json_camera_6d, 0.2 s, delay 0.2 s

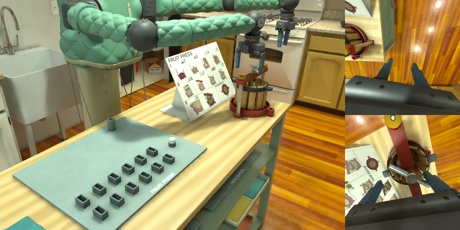R 350 -215 1340, 0 89 45, 70 32 -64, 110. L 573 -372 1519, 0 89 45, 73 -31 60, 50. Base. Camera 615, 0 -89 -45
{"right": {"position": [0.350, -0.215, 1.340], "rotation": [0.717, -0.312, 0.623, 0.697, 0.324, -0.640], "gripper": 0.110}, "left": {"position": [0.573, -0.372, 1.519], "rotation": [-0.679, -0.331, 0.655, 0.734, -0.308, 0.605], "gripper": 0.050}, "base": [0.000, 0.000, 0.000]}

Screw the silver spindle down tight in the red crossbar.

{"right": {"position": [0.356, -0.214, 1.336], "rotation": [0.527, -0.380, 0.760, 0.850, 0.240, -0.469], "gripper": 0.110}, "left": {"position": [0.574, -0.372, 1.519], "rotation": [-0.679, -0.332, 0.655, 0.734, -0.308, 0.605], "gripper": 0.050}, "base": [0.000, 0.000, 0.000]}
